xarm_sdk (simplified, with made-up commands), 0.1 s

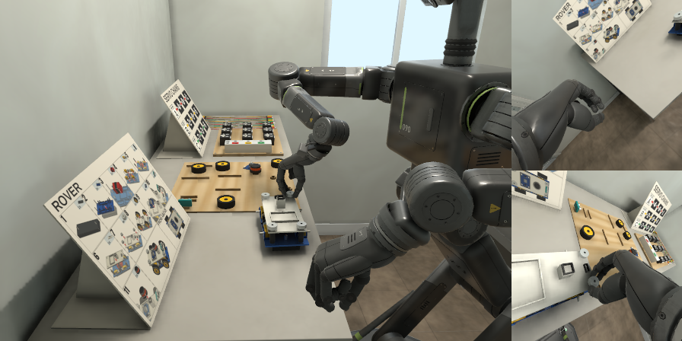R 345 -140 85, 0 -1 -100, 63 -78 0, 17, tips 15 31 124, 24 63 125, 6 63 125, -10 43 56, -22 42 51. L 429 382 152, 0 0 -100, -91 42 0, 5, tips 15 -37 124, 24 -56 125, 6 -57 125, -10 -40 66, -22 -39 60. Base. Camera 641 809 551, -18 -91 -38, -98 20 0
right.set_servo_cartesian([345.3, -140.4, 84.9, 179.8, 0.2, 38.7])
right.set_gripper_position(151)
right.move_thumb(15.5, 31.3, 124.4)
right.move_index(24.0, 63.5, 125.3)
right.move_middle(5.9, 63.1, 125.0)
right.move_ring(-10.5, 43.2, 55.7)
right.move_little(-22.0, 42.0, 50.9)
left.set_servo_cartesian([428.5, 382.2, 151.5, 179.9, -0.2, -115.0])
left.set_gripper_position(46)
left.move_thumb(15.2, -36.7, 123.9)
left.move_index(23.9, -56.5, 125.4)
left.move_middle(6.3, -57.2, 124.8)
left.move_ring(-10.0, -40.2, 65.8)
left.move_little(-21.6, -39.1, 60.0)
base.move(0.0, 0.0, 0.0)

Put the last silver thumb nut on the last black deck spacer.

right.set_servo_cartesian([345.1, -140.1, 87.3, 179.8, 0.3, 39.7])
right.set_gripper_position(171)
right.move_thumb(15.3, 30.9, 124.4)
right.move_index(24.0, 65.5, 125.3)
right.move_middle(5.9, 65.1, 125.0)
right.move_ring(-10.7, 43.5, 55.5)
right.move_little(-21.5, 42.0, 50.9)
left.set_servo_cartesian([428.3, 382.3, 151.4, 179.9, -0.1, -115.0])
left.set_gripper_position(47)
left.move_thumb(15.2, -36.0, 124.2)
left.move_index(23.8, -56.0, 125.0)
left.move_middle(5.6, -56.6, 125.1)
left.move_ring(-10.1, -40.0, 66.2)
left.move_little(-21.4, -39.2, 60.0)
